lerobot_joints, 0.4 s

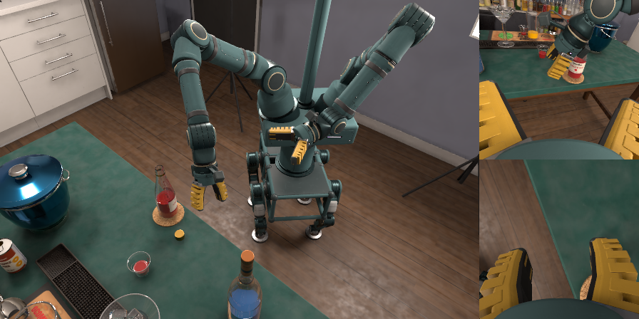R joints 65 35 54 101 124 -37 -24, 578 -413 109, 43 7 -90, 54 -82 20, 57. L joints -23 38 11 125 143 43 -3, 471 -201 210, 40 -90 -17, -91 -41 0, 87. Torso joints 15. Camera 1189 -386 869, -71 7 -70, 7 100 2
{"right_j1.pos": 64.9, "right_j2.pos": 34.7, "right_j3.pos": 54.4, "right_j4.pos": 100.7, "right_j5.pos": 124.3, "right_j6.pos": -37.3, "right_j7.pos": -23.7, "right_grip.pos": 65, "left_j1.pos": -22.6, "left_j2.pos": 37.6, "left_j3.pos": 10.6, "left_j4.pos": 124.7, "left_j5.pos": 143.4, "left_j6.pos": 43.3, "left_j7.pos": -2.9, "left_grip.pos": 100, "t1.pos": 15.3}

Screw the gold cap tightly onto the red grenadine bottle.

{"right_j1.pos": 55.3, "right_j2.pos": 46.1, "right_j3.pos": 52.4, "right_j4.pos": 79.3, "right_j5.pos": 124.7, "right_j6.pos": -60.4, "right_j7.pos": -43.2, "right_grip.pos": 59, "left_j1.pos": -22.6, "left_j2.pos": 37.6, "left_j3.pos": 10.6, "left_j4.pos": 124.7, "left_j5.pos": 143.3, "left_j6.pos": 43.3, "left_j7.pos": -2.8, "left_grip.pos": 100, "t1.pos": 15.2}
